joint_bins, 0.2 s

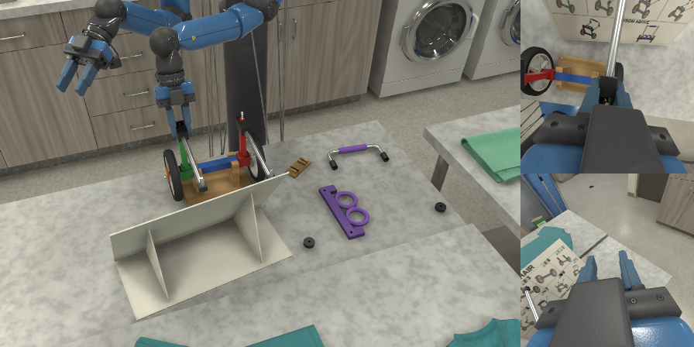R joints 29 -3 127 4 -59 -3, 527 -446 412, 82 -38 -43, -42 -91 0, 40. L joints -52 36 61 -19 -89 65, 501 -212 250, 35 9 -93, 24 -97 0, 27. Torso joints 842. Base. Camera 1556 -111 1062, -73 7 -68, 10 100 0

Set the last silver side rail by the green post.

128 128 128 128 128 128 109 128 129 125 127 128 128 39 128 128 128 128
